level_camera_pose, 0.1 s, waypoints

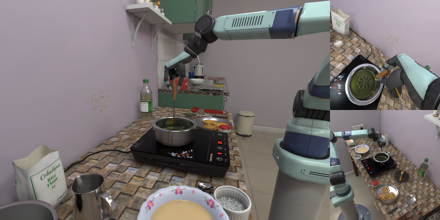R 37 92 659, 0 100 0, -96 0 28, 9, tips 15 33 124, 24 59 125, 7 53 125, -10 44 56, -22 42 51. Camera 380, 0 27 96, 100 0 0
R509523415500600500404500528009t500500500i500500500m500500500r500500500l500500500

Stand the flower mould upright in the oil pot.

R509525415500600500404500528000t501509497i499493498m500497499
